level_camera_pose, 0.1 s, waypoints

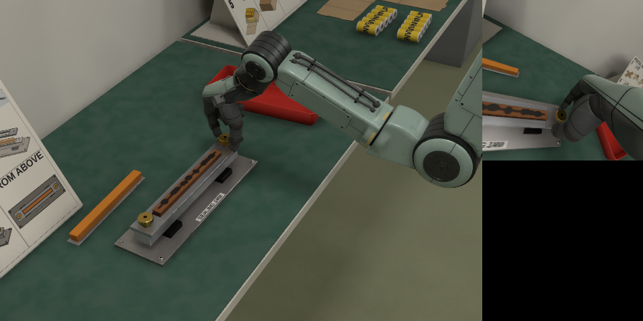R -61 812 1140, 0 100 0, -57 0 82, 24, tips 19 26 149, 19 86 150, 8 52 89, -13 48 80. Camera 1737, -2 61 79, 100 4 0
R485703535500600500443500582024t500500500i500500500m500500500r500500500

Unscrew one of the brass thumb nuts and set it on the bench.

R484703535501600500479500598024m500499500
